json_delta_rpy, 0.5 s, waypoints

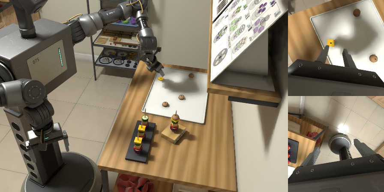R 402 -309 224, 0 0 -100, -57 -82 0, 110. L 438 560 83, 20 50 -84, 93 -38 0, 44. Base. Camera 1005 -741 1053, -35 69 -63, 88 48 3

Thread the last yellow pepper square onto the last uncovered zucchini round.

{"right": {"position": {"x": 0.2, "y": -0.5, "z": 0.2}, "rotation": {"roll": -0.1, "pitch": 0.0, "yaw": 0.1}}, "left": {"position": {"x": -7.2, "y": 40.5, "z": -26.2}, "rotation": {"roll": 0.4, "pitch": -0.4, "yaw": 4.1}}, "base": {"forward": 0.1, "left": 0.0, "turn_left": 0.1}}
